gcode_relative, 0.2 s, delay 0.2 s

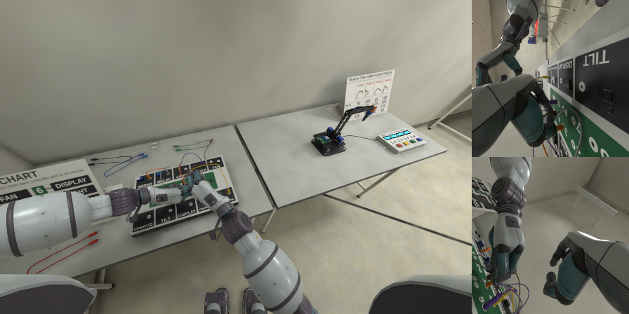R 479 154 186, 87 36 -35, 10 55 83, 5, tips 24 40 133, 27 77 136, 9 54 93. L 495 243 77, 78 -21 -59, 21 98 -7, 0, tips 24 -43 134, 28 -68 136, 9 -55 78. Base. Head 0 51. Camera 133 0 740, 63 0 -78, 0 -100 0

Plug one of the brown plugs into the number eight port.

T2 G91 G1 X-0.7 Y0.5 Z-4.1
